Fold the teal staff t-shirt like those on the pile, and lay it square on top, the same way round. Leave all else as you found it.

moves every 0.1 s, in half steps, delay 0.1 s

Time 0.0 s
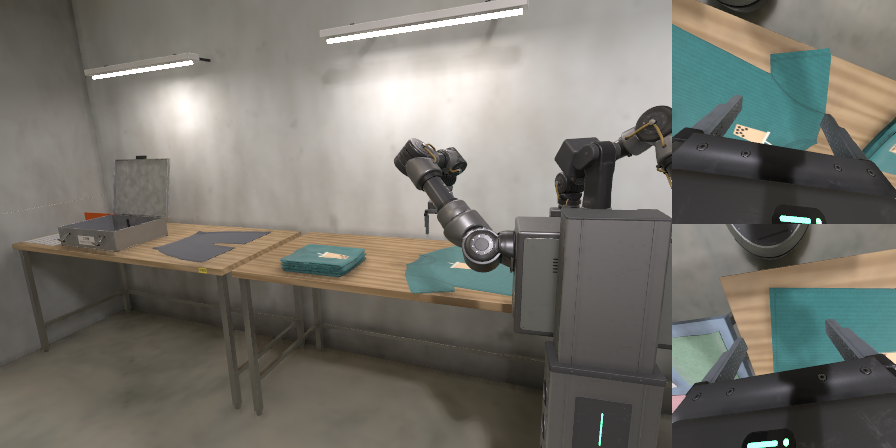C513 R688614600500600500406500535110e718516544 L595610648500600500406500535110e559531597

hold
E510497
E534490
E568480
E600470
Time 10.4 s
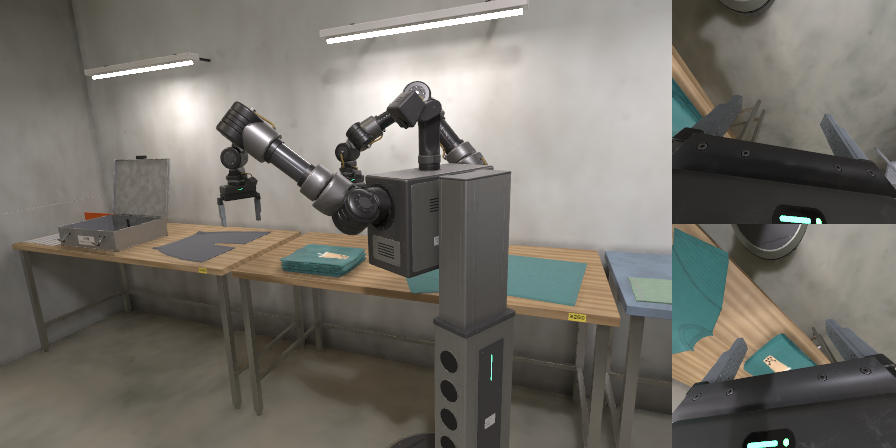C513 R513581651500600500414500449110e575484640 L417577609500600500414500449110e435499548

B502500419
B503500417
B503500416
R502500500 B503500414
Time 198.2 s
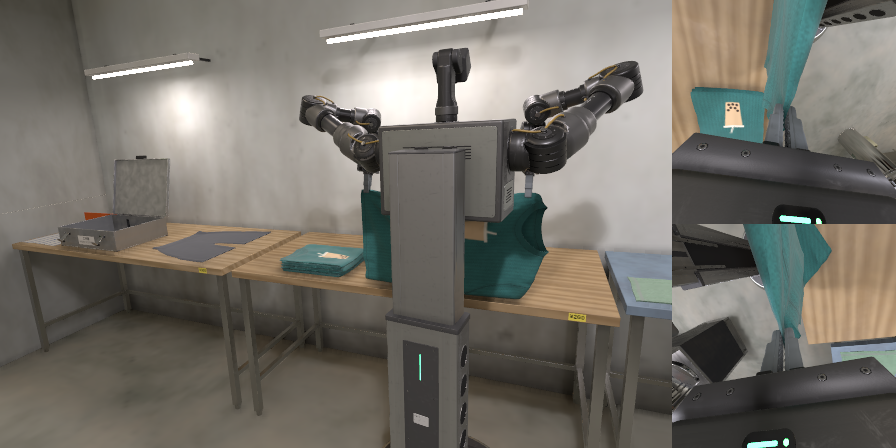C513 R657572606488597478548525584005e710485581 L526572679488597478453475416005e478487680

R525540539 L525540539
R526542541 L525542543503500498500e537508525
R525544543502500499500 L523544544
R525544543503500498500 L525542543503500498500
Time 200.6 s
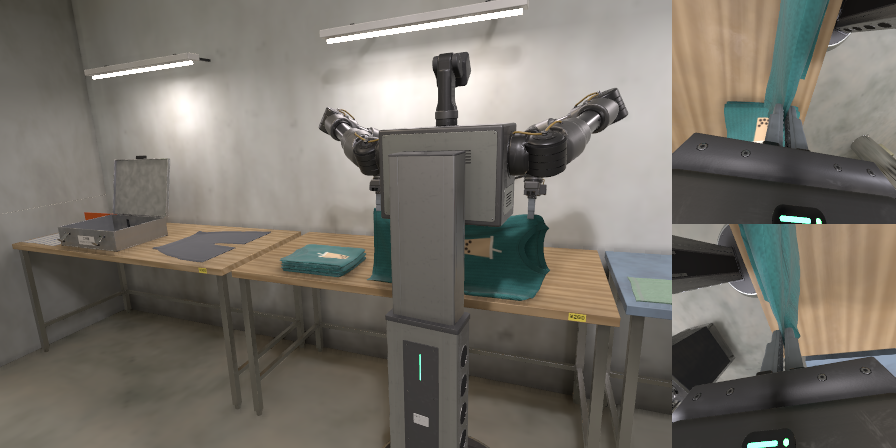C513 R669594628490598482548521585005e708501593 L539594702490598482452479415005e495499692

Re497512490 Le495516491
Re496514489 L500498500e496520489
Re495516487 Le496520489
Re495514487 Le497520488
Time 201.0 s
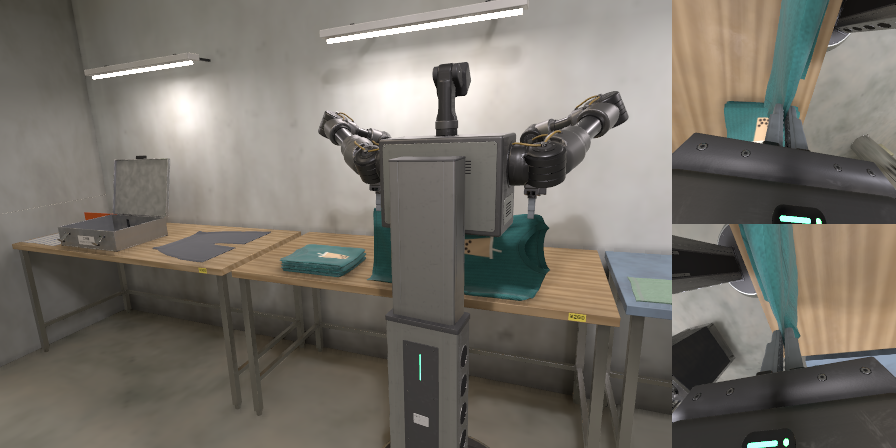C513 R669594628490598482548521585005e707504591 L539594702490598482452479415005e494503690

Re493514488 Le497522488
Re493516488 Le497522488
Re493516488 Le498522489
Re492514491 Le500520488
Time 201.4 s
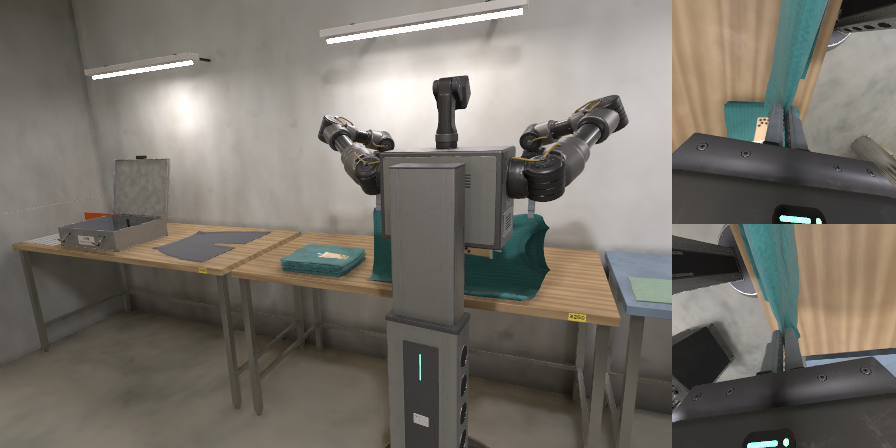C513 R669594628490598482548521585005e706507589 L539594702490598482452479415005e494507688

R502500499e492514491 L500500500e501518490
Re493514492 Le501516490
R500502500e494512494 Le500512493
Re495508496 L499502498e501510495
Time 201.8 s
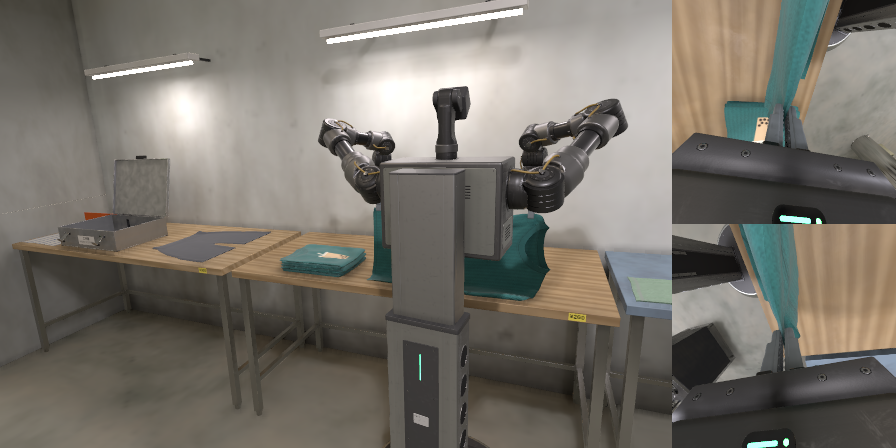C513 R670594628490598482548521585005e704510587 L539594702490598482452479415005e494511686

Le501508497
hold
L500500500
hold
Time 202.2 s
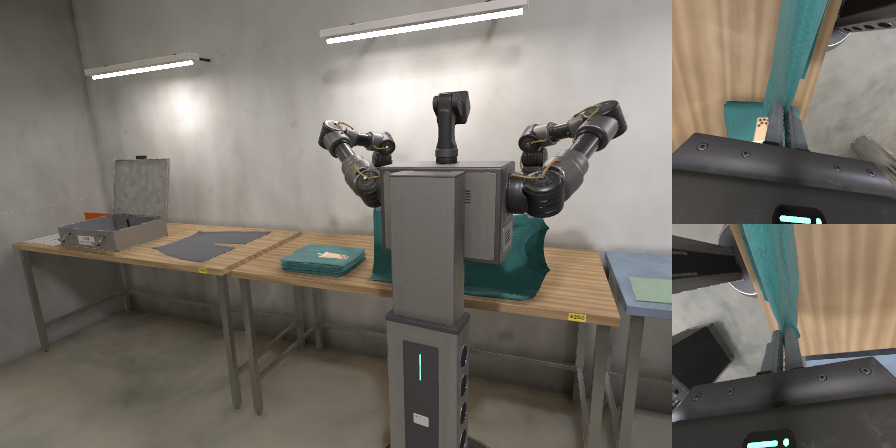C513 R669594628490598482548521585005e704510587 L539594702490598482452479415005e494512685

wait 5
R505508504502500499500 L503506505
R508516509e496500505 L507514512503500501500e513498502
R512522516502500499500e491496508 L510522517e516500504
R512524521e490498510 L512524521
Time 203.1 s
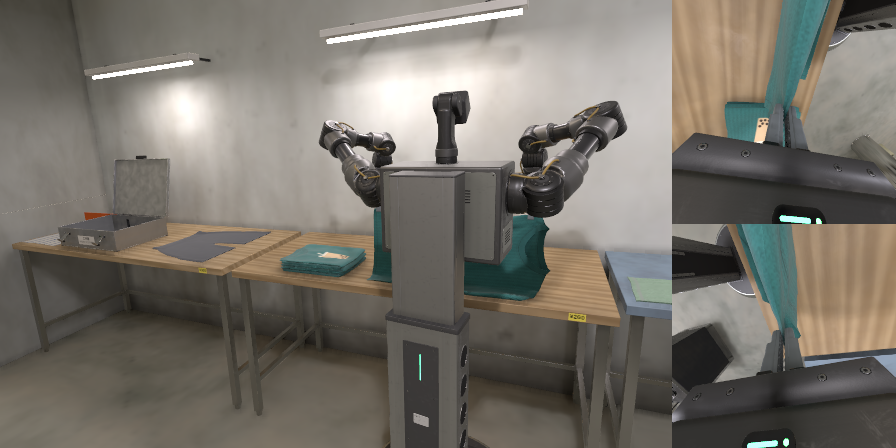C513 R670596629490598482548520585005e703511588 L540596703490598483452480415005e496512686

R513528523503500498500 L513528523502500499500
R514532524 L514532524503502498500
R515534526503500498500 L516534528
R519536528 L517536529503500498500
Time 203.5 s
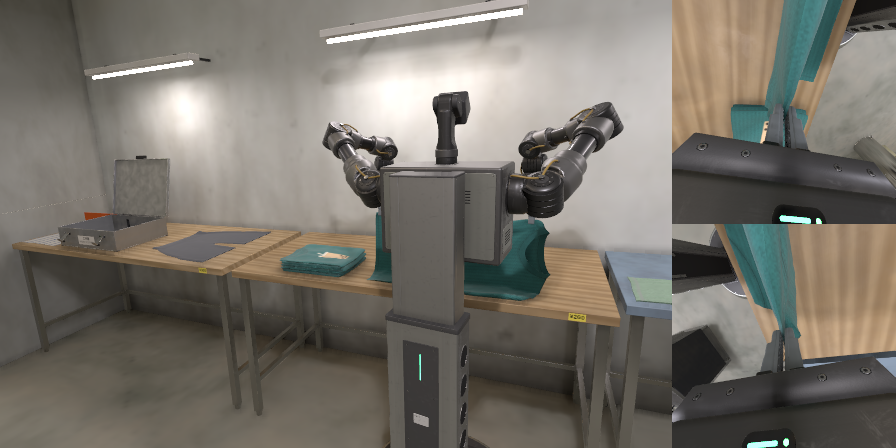C513 R673602634491598484548518586005e702513591 L542602708490598484452481415005e500515689

R520540530503500498500 L518538531503500498500
R519542533503500498500 L519540533505500497500
R519542533505500497500 L520544535
R520544535 L520544535503500498500
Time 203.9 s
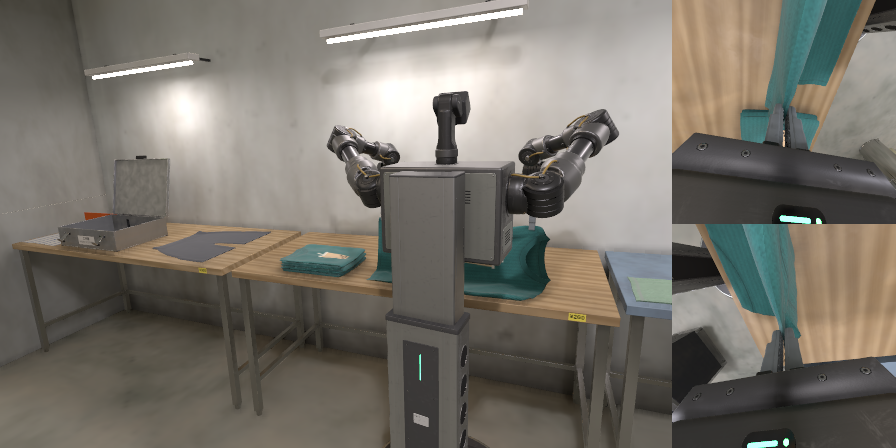C513 R677610640492599486549516586005e702519596 L546610714491599486451484414005e505519692

R521544536503500498500 L521546536503500498500
R524548537503500498500 L522546538505500497500
R524548537505500497500 L520548539505500497500e521546520
R522548538505500497500 L520548539505500497500e518550520
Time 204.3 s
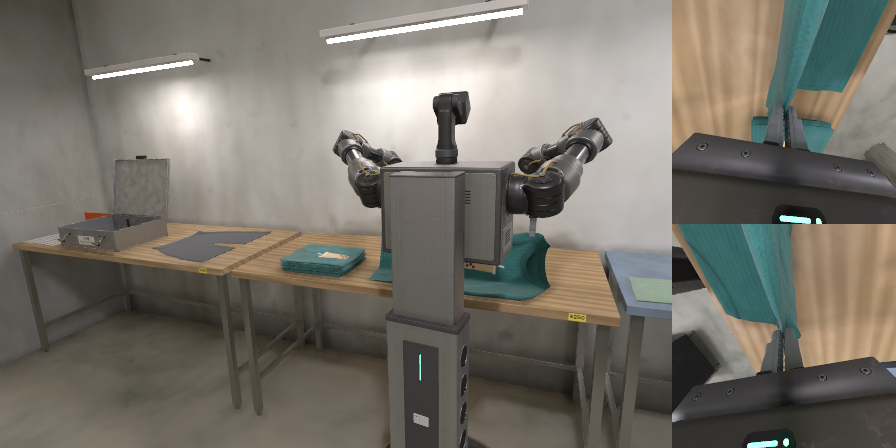C513 R681619648493599488549514586005e700526601 L550619721493599488451486414005e510526696

R522548538505500497500 L521550536
R522548538505500497500 L523550540505500497500
R524550537 L523548540505500497500e529544514
R524550537503500498500 L523548540505500497500e529550514
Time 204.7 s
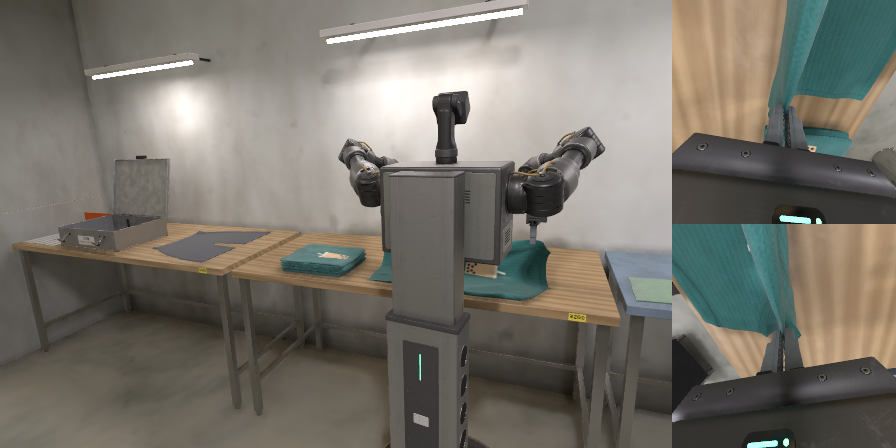C513 R685629655495599491549511587005e697533606 L554629729494599491451489414005e516535699

R522548538505500497500 L522548538505500497500
R522546538 L521548536
R521546536505500497500 L521546536503500498500
R521544536505500497500e484552521 L521544536505500497500
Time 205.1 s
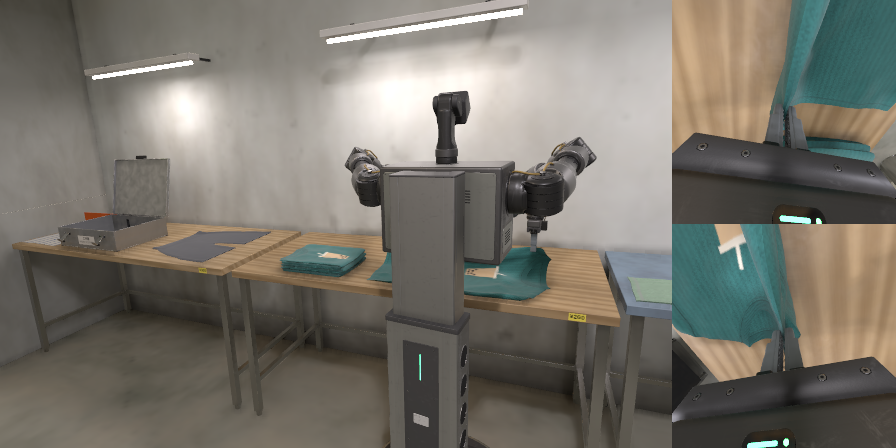C513 R689638663496600493549508587005e694541612 L558638737496600493451492413005e524543701

R520544535505500497500 L520544535e531548505
R519542533e479556524 L519542533505500497500
R519538533503500498500e473554522 L516540532
R517540529503500498500 L517540529503500498500
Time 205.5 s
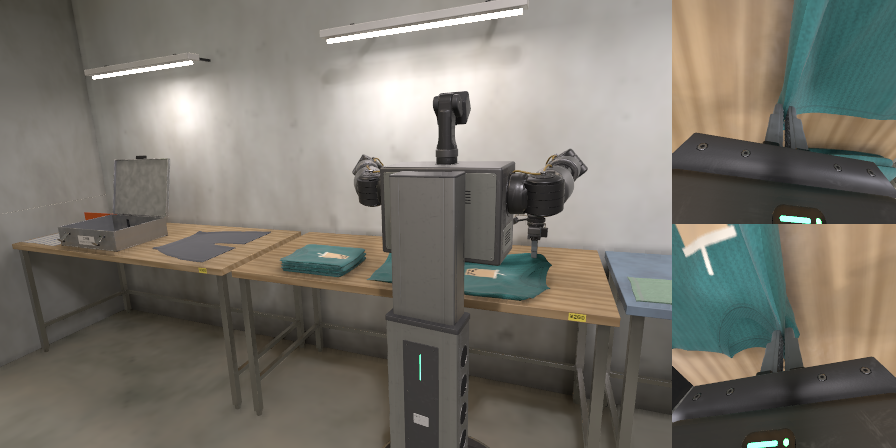C513 R693647670497600495549505587005e689552616 L562647744498600495451495413005e531552702

R518536527 L517534529504500500500
R517534525503500498500 L518532527
R514530524503500498500 L514530524503500498500
R513528523502500496500 L510526522
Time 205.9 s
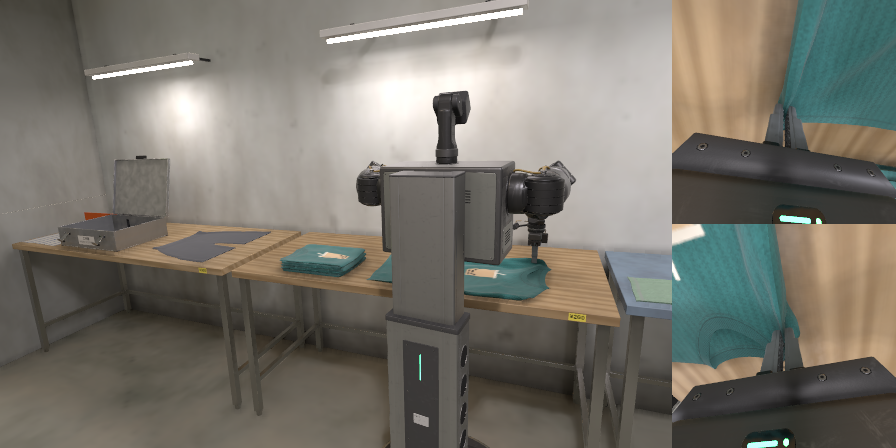C513 R696654675498600497549503587005e682561620 L566654749498600497451496413005e540559701

R511524519 L509522520
R509518516503500498500 L509520516502502499500
R506512510 L506512510
R505506504502500499500 L502504503503500501500
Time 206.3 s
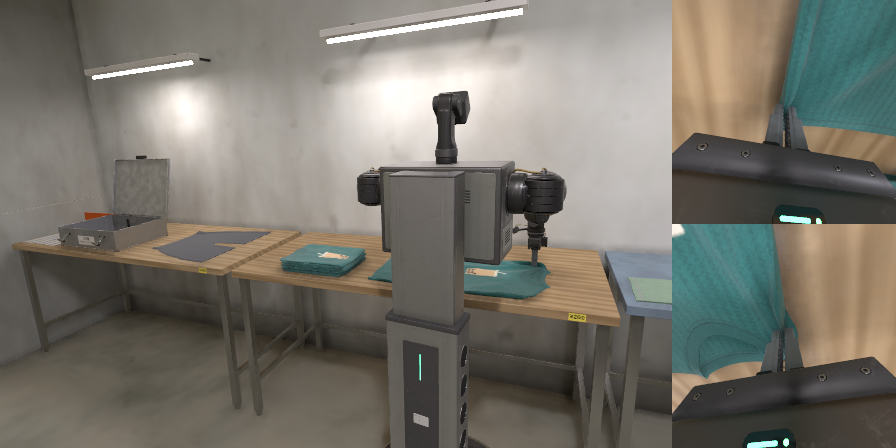C513 R698658679499600499549502587005e677567623 L567659753499600498450498413005e545564700

hold
hold
hold
hold
